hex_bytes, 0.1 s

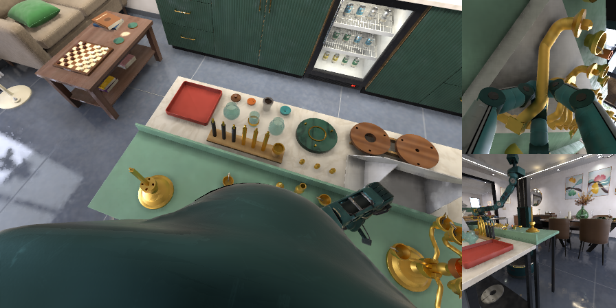R 332 797 101, -66 72 -23, -75 -65 14, 0, tips 0 -6 152, 5 3 153, -6 3 153. Base. Camera 1602, 0 89 46, 100 0 0

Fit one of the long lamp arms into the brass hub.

7FF7F47F87F37E681FD11800800800800800800800800800800800800
